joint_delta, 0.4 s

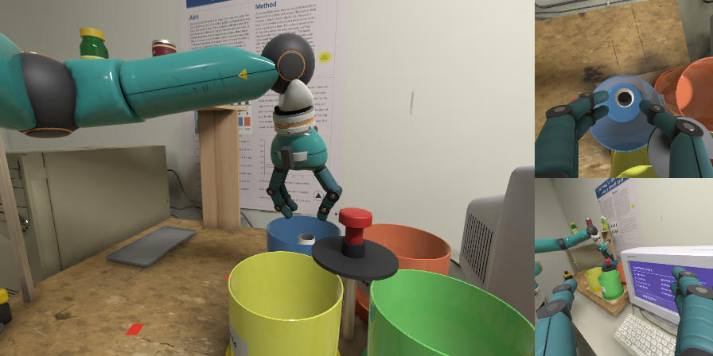R joints 8 30 51 119 -66 89 -125, 346 -343 304, 54 84 -7, 83 -55 -13, 126, tips 0 -75 146, 12 74 147, -12 74 147. L joints 72 56 -50 100 -116 89 -34, 560 213 173, 35 2 -94, 3 -100 0, 42, tips 0 30 146, 12 -29 146, -12 -29 147. Torso joints 473. Base. Head 33 10. Camera 186 50 302, 83 53 -18, 54 -84 0

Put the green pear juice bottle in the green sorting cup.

L519592554556558550526527t500514500i500486500m500486500 B500500500 E500501
